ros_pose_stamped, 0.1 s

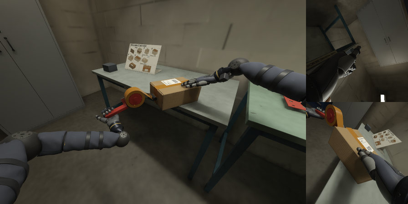R 644 -284 858, 11 9 -99, 70 70 14, 30, tips 55 104 75, 27 145 96, 3 153 103, -18 145 97, -40 123 85. L 613 258 821, 45 45 77, -74 -29 60, 0, tips 65 -95 80, 22 -43 66, 5 -40 66, -11 -38 66, -28 -42 71. Base. Head -3 34. Camera 136 -3 1156, 83 -5 -56, -5 -100 0
right_pose: {position: {x: 0.6444, y: -0.2836, z: 0.8578}, orientation: {x: 0.381, y: 0.922, z: 0.061, w: 0.034}}
right_gripper: {position: 0.0298}
right_thumb: {thumb_x: 0.0554, thumb_y: 0.1038, thumb_z: 0.0746}
right_index: {index_x: 0.0267, index_y: 0.1447, index_z: 0.0958}
right_middle: {middle_x: 0.0034, middle_y: 0.1525, middle_z: 0.1028}
right_ring: {ring_x: -0.0177, ring_y: 0.1451, ring_z: 0.0972}
right_little: {little_x: -0.0396, little_y: 0.1226, little_z: 0.0854}
left_pose: {position: {x: 0.6125, y: 0.2577, z: 0.8215}, orientation: {x: 0.078, y: 0.329, z: 0.801, w: 0.495}}
left_gripper: {position: 0.0000}
left_thumb: {thumb_x: 0.0651, thumb_y: -0.0951, thumb_z: 0.0797}
left_index: {index_x: 0.0223, index_y: -0.0427, index_z: 0.0657}
left_middle: {middle_x: 0.0049, middle_y: -0.0397, middle_z: 0.0662}
left_ring: {ring_x: -0.0113, ring_y: -0.0380, ring_z: 0.0663}
left_little: {little_x: -0.0279, little_y: -0.0421, little_z: 0.0707}
base: {forward: 0.0000, left: 0.0000, turn_left: 0.000}
head: {pan: -0.054, tilt: 0.592}

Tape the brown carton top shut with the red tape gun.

right_pose: {position: {x: 0.6420, y: -0.2857, z: 0.8406}, orientation: {x: 0.375, y: 0.927, z: 0.026, w: 0.011}}
right_gripper: {position: 0.0149}
right_thumb: {thumb_x: 0.0555, thumb_y: 0.1043, thumb_z: 0.0749}
right_index: {index_x: 0.0268, index_y: 0.1452, index_z: 0.0955}
right_middle: {middle_x: 0.0092, middle_y: 0.1284, middle_z: 0.1220}
right_ring: {ring_x: -0.0178, ring_y: 0.1446, ring_z: 0.0978}
right_little: {little_x: -0.0397, little_y: 0.1226, little_z: 0.0855}
left_pose: {position: {x: 0.6167, y: 0.2532, z: 0.8223}, orientation: {x: 0.095, y: 0.324, z: 0.804, w: 0.490}}
left_thumb: {thumb_x: 0.0638, thumb_y: -0.0956, thumb_z: 0.0794}
left_index: {index_x: 0.0225, index_y: -0.0430, index_z: 0.0622}
left_middle: {middle_x: 0.0049, middle_y: -0.0401, middle_z: 0.0625}
left_ring: {ring_x: -0.0115, ring_y: -0.0391, ring_z: 0.0625}
left_little: {little_x: -0.0279, little_y: -0.0421, little_z: 0.0687}
base: {forward: -0.0001, left: 0.0000, turn_left: 0.001}
